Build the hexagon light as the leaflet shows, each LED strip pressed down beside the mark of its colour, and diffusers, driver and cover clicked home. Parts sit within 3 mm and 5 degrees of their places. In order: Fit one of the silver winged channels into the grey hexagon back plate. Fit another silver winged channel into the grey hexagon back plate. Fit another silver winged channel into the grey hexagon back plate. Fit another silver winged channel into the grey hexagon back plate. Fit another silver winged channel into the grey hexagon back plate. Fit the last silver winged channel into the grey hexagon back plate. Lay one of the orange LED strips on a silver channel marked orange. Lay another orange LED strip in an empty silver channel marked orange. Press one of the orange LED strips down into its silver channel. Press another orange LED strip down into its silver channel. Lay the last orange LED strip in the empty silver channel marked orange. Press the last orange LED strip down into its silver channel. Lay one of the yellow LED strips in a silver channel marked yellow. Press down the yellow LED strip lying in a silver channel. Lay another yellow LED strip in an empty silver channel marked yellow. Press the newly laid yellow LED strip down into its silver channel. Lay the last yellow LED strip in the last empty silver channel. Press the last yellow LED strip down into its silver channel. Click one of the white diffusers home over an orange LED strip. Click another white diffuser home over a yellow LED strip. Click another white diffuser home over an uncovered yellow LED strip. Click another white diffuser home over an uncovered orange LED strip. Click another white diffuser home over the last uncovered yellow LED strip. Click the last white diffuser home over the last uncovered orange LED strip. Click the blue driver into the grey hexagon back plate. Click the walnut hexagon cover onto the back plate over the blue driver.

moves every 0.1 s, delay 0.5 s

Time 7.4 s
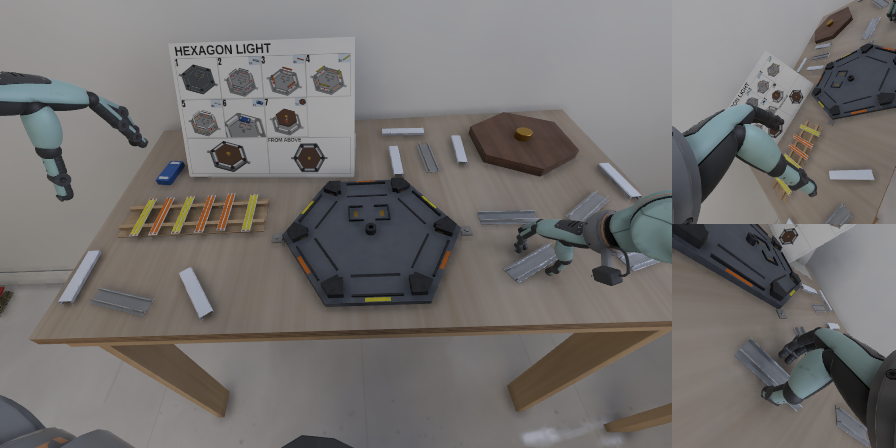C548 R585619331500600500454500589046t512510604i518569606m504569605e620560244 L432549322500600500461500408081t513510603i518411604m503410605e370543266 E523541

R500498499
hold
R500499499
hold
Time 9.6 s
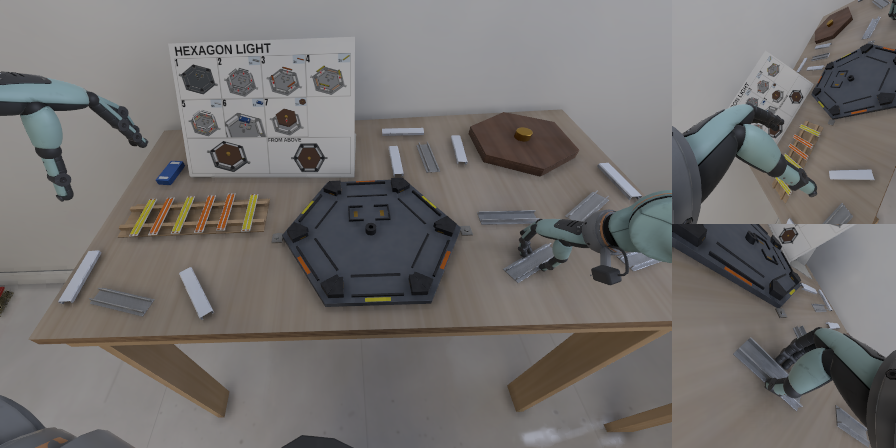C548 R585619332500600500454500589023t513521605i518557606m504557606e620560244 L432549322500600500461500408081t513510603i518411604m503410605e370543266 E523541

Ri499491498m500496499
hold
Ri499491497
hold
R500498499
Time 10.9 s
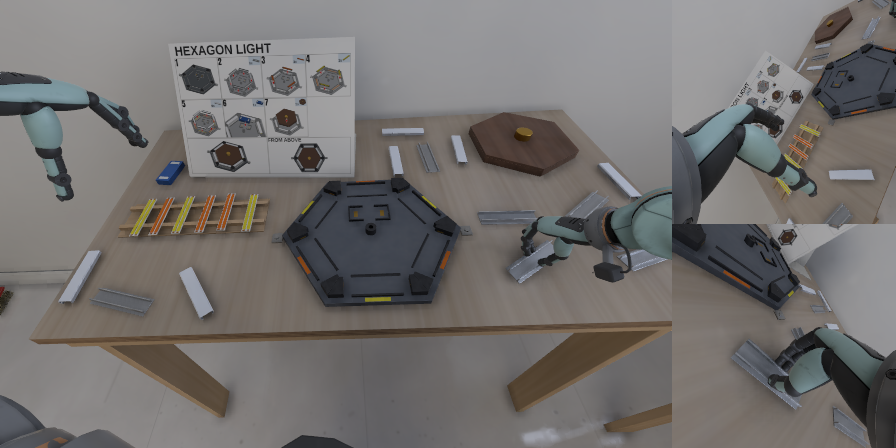C548 R585616332500600500454500589014t513526604i517552604m504553604e620559244 L432549322500600500461500408081t513510603i518411604m503410605e370543266 E523541

R458490504499486500500
R457496503499485500500
R457500503500485500500
R458502502500485500500
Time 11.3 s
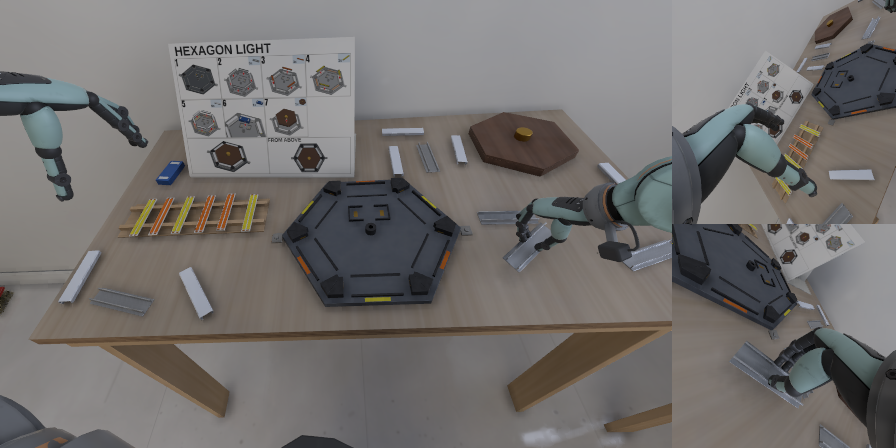C548 R577606333500600500446500584013t512526604i518551605m503553604e619554247 L432549322500600500461500408081t513510603i518411604m503410605e370543266 E523541

R461505502500487501500
R465508502501489501500
R474511502501491500500
R485513501500494500500
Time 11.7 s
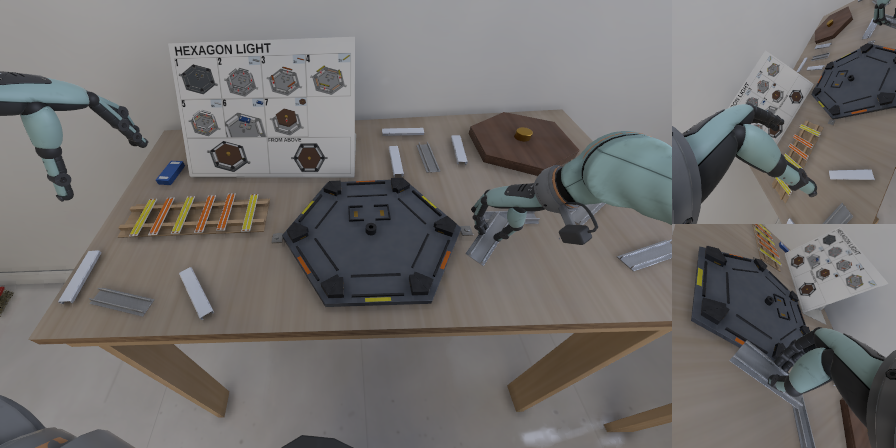C548 R559603335501600499429501570013t512526604i518551605m503553604e613554256 L432549322500600500461500408081t513510603i518411604m503410605e370543266 E523541

R493511500
R497507499
R499503498501500500500
hold
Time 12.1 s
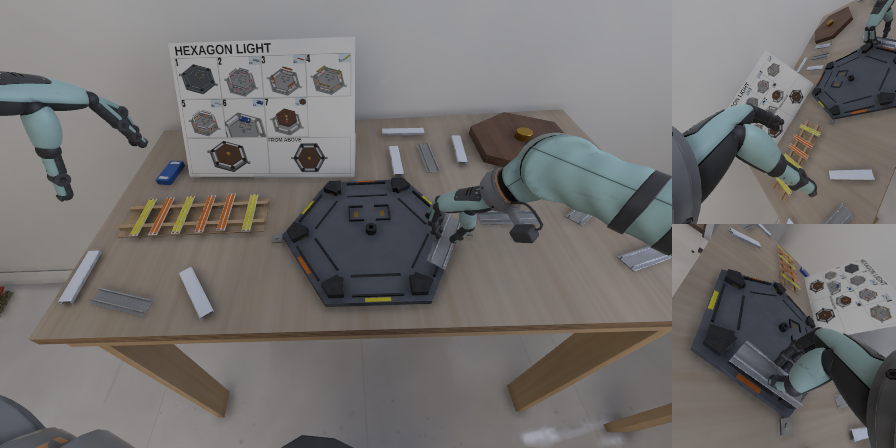C548 R542606337501600499417501555013t512526604i518551605m503553604e603558265 L432549322500600500461500408081t513510603i518411604m503410605e370543266 E523541

hold
Rt504513496m500497500
R501497499499500499500
R501498499498501498500
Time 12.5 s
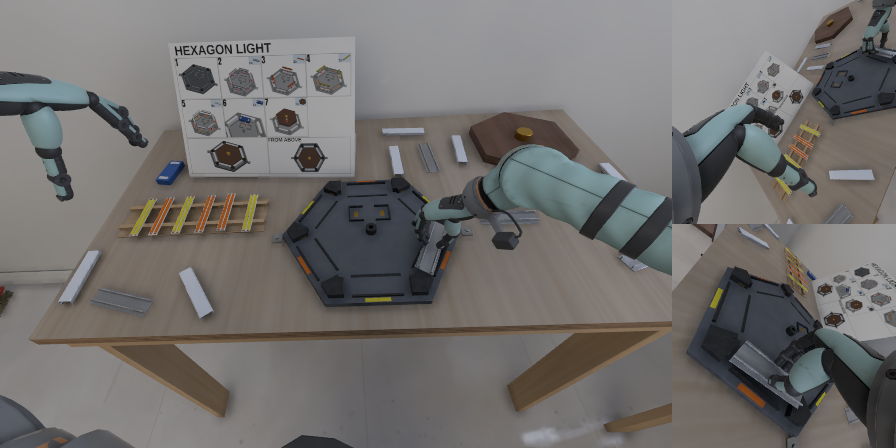C548 R539611337501600499415501552013t512526604i518551605m503553604e599562267 L433549322500600500461500408081t513510603i518411604m503410605e370543266 E523541

R500498498498501497500e495492505
R499498498497502496500t502512496m500498499
R499498499496502495500t502511497
R499499499495502494500t502510497i500494498
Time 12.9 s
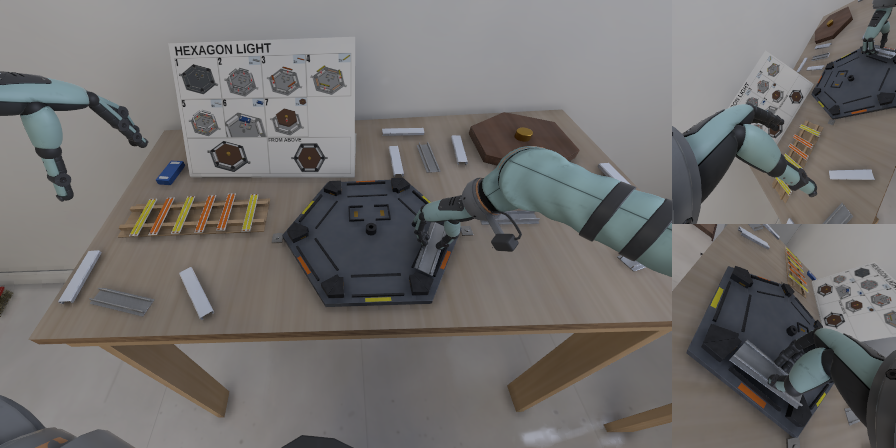C548 R539611337501600499415501552013t513526604i518551605m503553605e599562267 L433549322500600500461500408081t513510603i518411604m503410605e370543266 E523541

R498499498495502494500
R499499498496502495500t502511497m500499500
R500498499496502495500
R500499499497502495500
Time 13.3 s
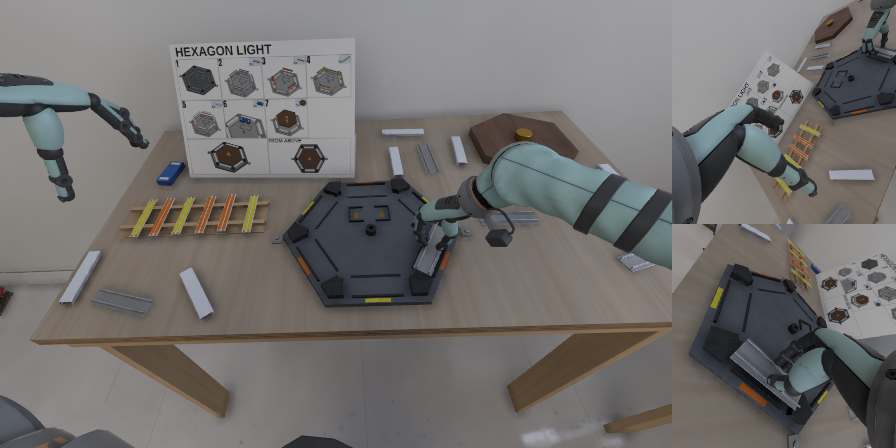C548 R539611337506600495416508554013t514526604i518551605m503552605e598559269 L433550322500600500461500408081t513510603i518411604m503410605e370543266 E523541

R500499499498502496500t502510497
R500499498498501498500t501509498i499495499
Rt501508498
R500498499t501507498i499496499
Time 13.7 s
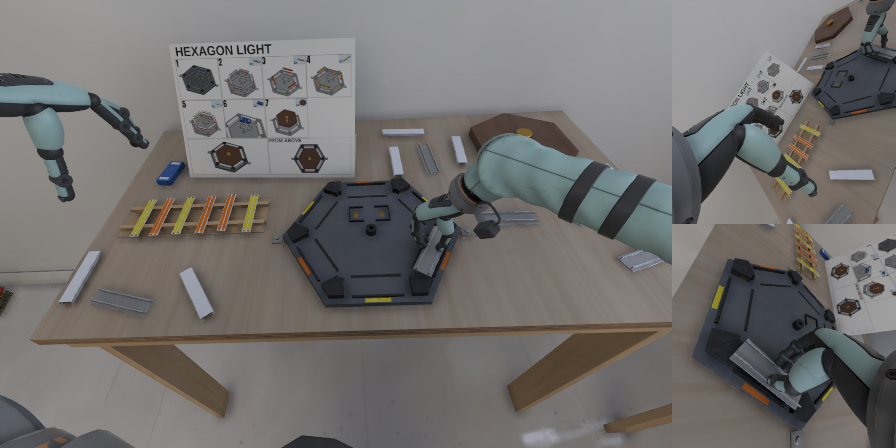C548 R538612337514598487419519555013t514526604i518551605m503553605e594556272 L433550322500600500461500408081t513510603i518411604m503410605e370543266 E523541

Rt501506498i500497499m500499500
Rt501504499i500498499m500500499
Rt501503499m500501500
Rt501502499i500498500
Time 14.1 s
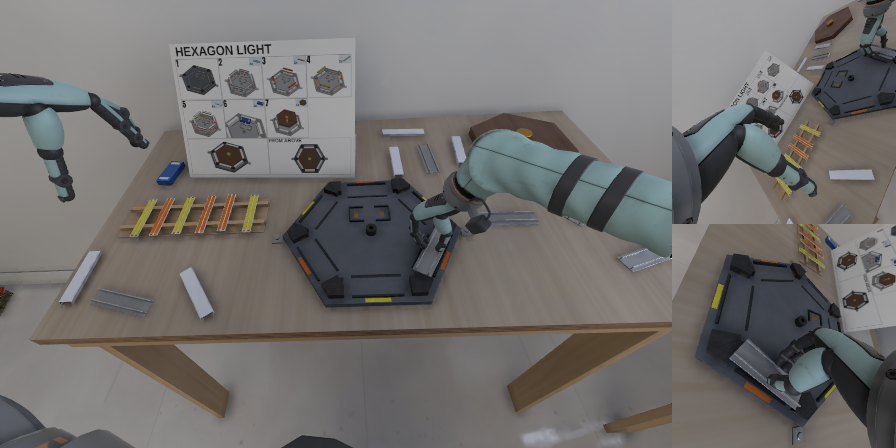C548 R538612337518597483421525556013t514526604i518551605m503553605e591554274 L433550322500600500461500408081t513510603i518411604m503410605e370543266 E523541

R501498498501499500500t501506498i500496499m500499500
R501499499501498500500t501510497i500493498m500496499
R500499499501498500500t501513496i499492497
R500499499501498500500
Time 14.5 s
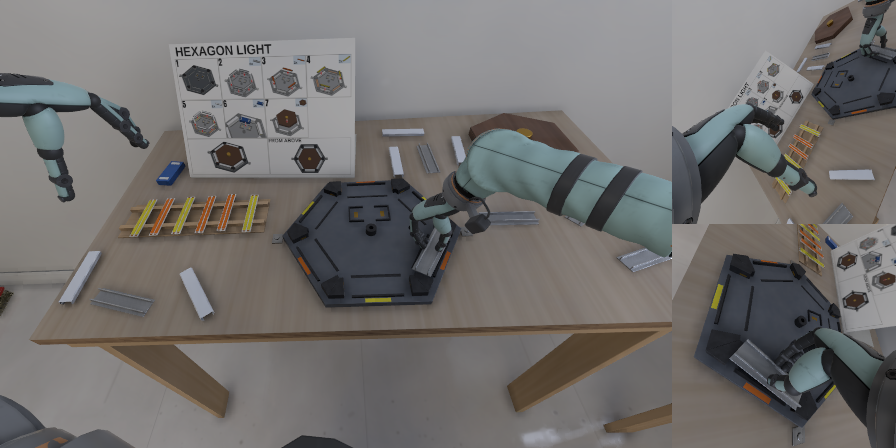C548 R538612337518597483421525556014t513526604i518552605m503553605e591554274 L433550322500600500461500408081t513510603i518411604m503410605e370543266 E523541

R500500499501498500500t502513496
R500501498t502512497i500493498
R500501498t502511497i500494498
R501501499
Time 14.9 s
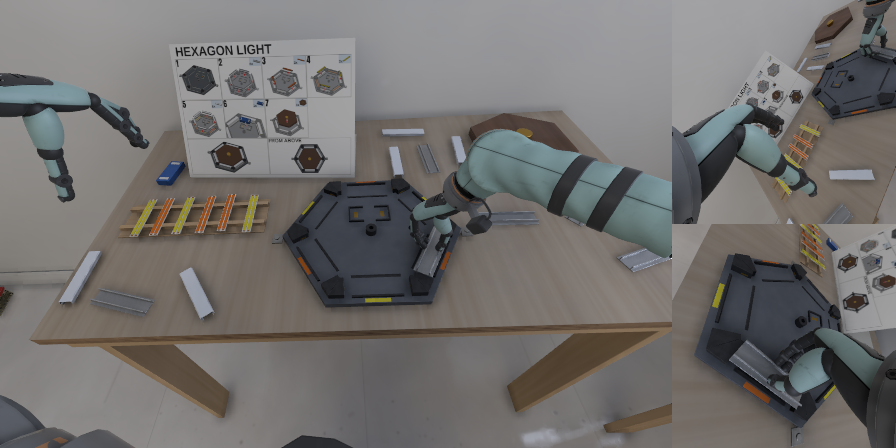C548 R538612337519597484420525555014t513526604i518551605m503553605e591554274 L433550322500600500461500408081t513510603i518411604m503410605e370543266 E523541

R501502499t502509497i500496499m500498499
R501502498t502507498i500497499
R501502498t502506499i500498500m500499500
R501501499t502505499
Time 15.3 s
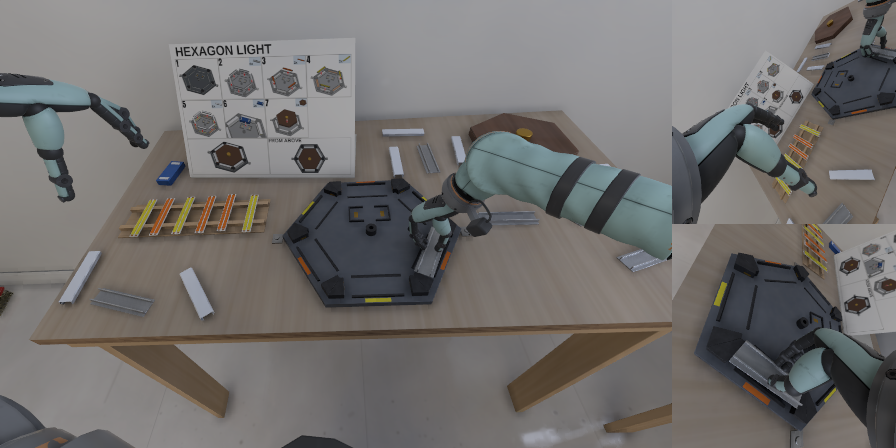C548 R538613337519597485419524553013t513526604i517551605m503553605e591555274 L433550322500600500461500408081t513510603i518411604m503410605e370543266 E523541

R500498499t500505499i500497500
hold
R501499499
hold
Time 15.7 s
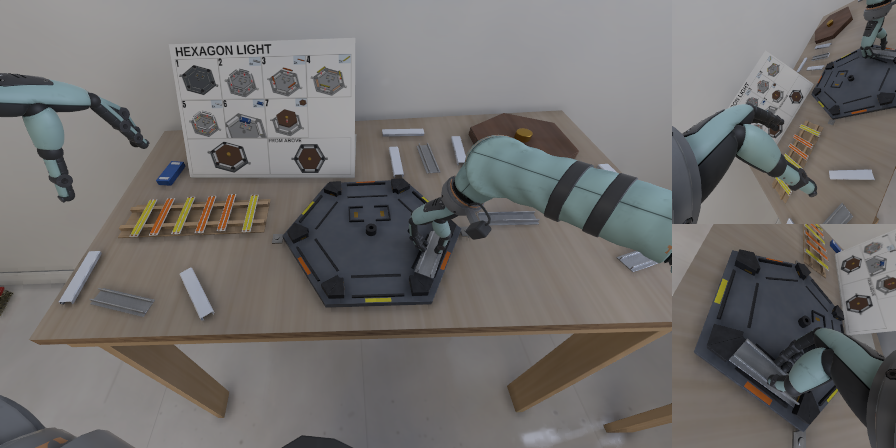C548 R538614337519597485419524553014t513526604i518551605m503553605e591556274 L433550322500600500461500408081t513510603i518411604m503410605e370543266 E523541

hold
hold
Rt500504499i500498499
R500498499500502500500t500503499i500499499
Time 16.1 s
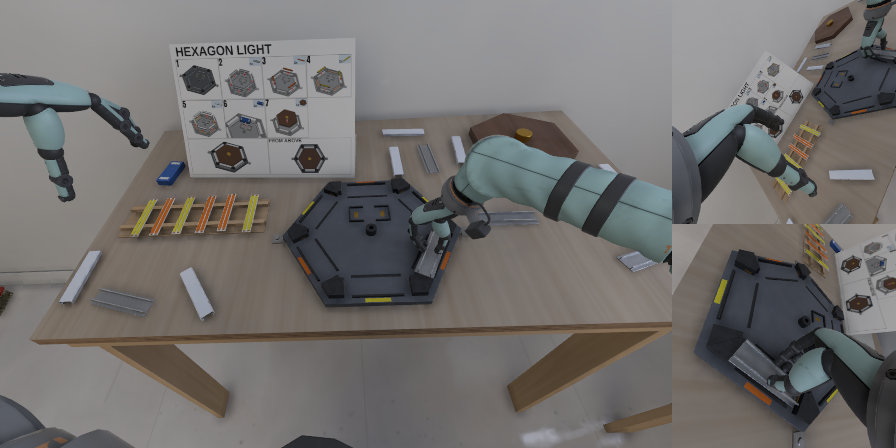C548 R538614337519597485419524553014t513525605i518550605m503553605e591556274 L433550322500600500461500408081t513510603i518411604m503410605e370543266 E523541

R500498500500503500500t500502499
R500498500501503499500
R500498499501503499500t500501500i499500500m500500499
R501498499500502500500t500504499i500498499m500499499
Rt501508498i500496499m500498499
R500499498502500499500t501509498i500495499
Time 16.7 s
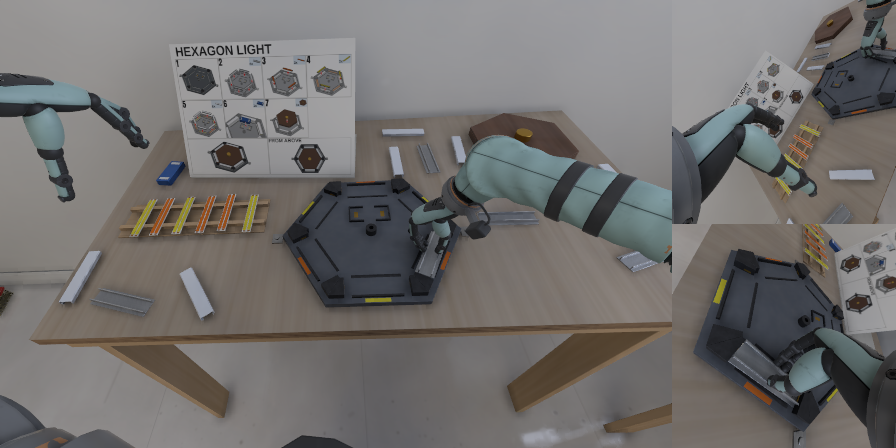C548 R538614337519597485420524554014t513525605i518550605m503553605e591556274 L433550322500600500461500408081t513510603i518411604m503410605e370543266 E523541

R500500498503500498500t501511497i499494498m500497499
R500500498503500498500t501510497
R500500498503500499500t499496501i500505501m500501501
R500500498503500499500
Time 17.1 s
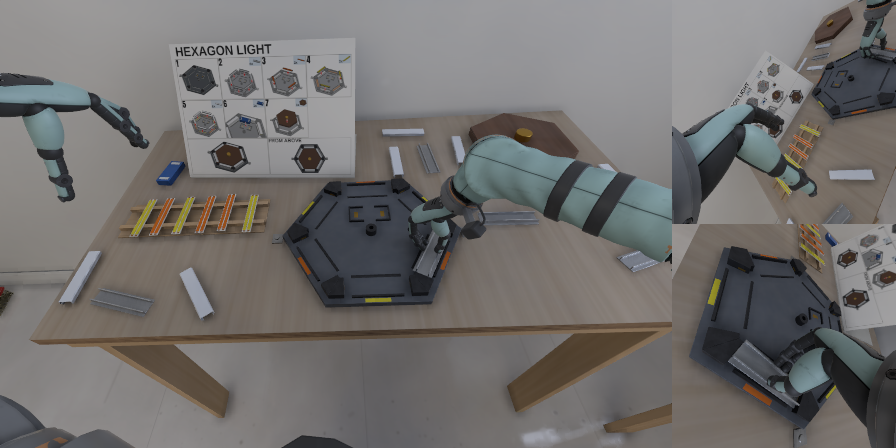C548 R538614338519597485422524558014t513525604i518551605m503553605e591555274 L433550322500600500461500408081t513510603i518411604m503410605e370543266 E523541

R501498499499500500500
Ri501506502m500503501
hold
Ri500501500
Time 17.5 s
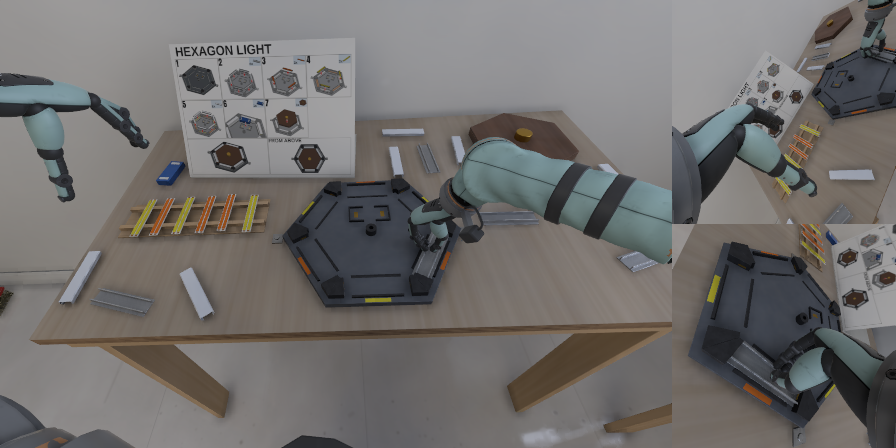C548 R538614338521597488423524559001t514534602i517545603m503550604e591555274 L433550322500600500461500408081t513510603i518411604m503410605e370543266 E523541

hold
R500498498t500498501i500501500m500505502 L500499498
R500496498t500498500i500501500m500505502 L499500498
R501493498t500495500i500504500m500508501 L496503498t500498500i500501500m500501500
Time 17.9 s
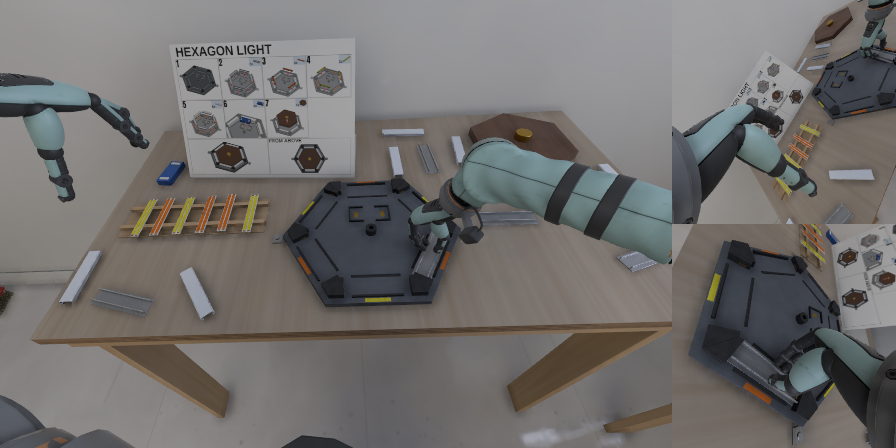C548 R538614338522597488423524559012t512527604i518552605m503551605e591555274 L433550322500600500461500408081t513510603i518411604m503410605e370543266 E523541

R501487498t501495500i500505500m500505500 L494506498500499500500t500491503i500506502m500503501
R500480499t501497500i500503500m500501499 L491509497501498500500t500497501i500503501m500504500
R501472500t500493500i500507500m500504499 L487514497
R505471501501503501500t500497500i500503500m500502499 L484518497501498500500t500499500i500503500m500503500
